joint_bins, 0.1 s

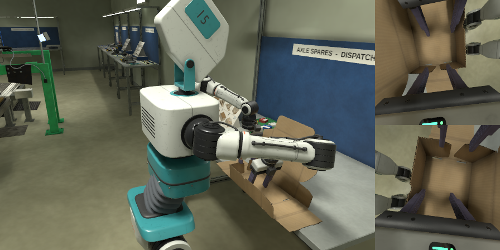R joints 85 29 -107 104 86 -52 -16, 413 -16 18, 1 35 -94, 100 -1 0, 80. L joints 97 30 -106 104 91 -76 -18, 439 111 89, 3 1 -100, -100 1 -3, 59. Torso joints 362. Base. Camera -296 -893 700, 36 87 -34, 92 -39 0

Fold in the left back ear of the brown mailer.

130 133 131 133 130 128 139 160 128 128 128 128 128 128 129 120 128 128 128 128
